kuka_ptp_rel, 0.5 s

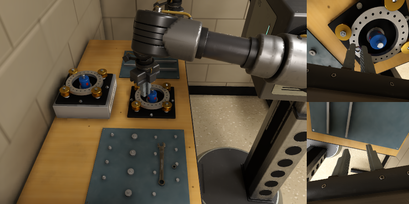R joints 117 58 -121 127 -76 7 -54, 410 -383 160, 0 0 -100, 50 -87 0, 36. L joints 99 0 -112 90 -68 9 139, 501 15 90, 0 0 -100, -66 -75 0, 12. Torso joints 731. Base. Camera 399 752 727, 7 -73 -68, -100 -10 0

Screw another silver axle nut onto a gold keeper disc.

R: PTP_REL {A1 0.06, A2 -0.02, A3 0.02, A4 -0.02, A5 -0.04, A6 0.09, A7 0.00}
L: PTP_REL {A1 -2.05, A2 -10.80, A3 0.92, A4 -19.85, A5 -3.03, A6 5.26, A7 5.10}
L: GRIP(0.3)
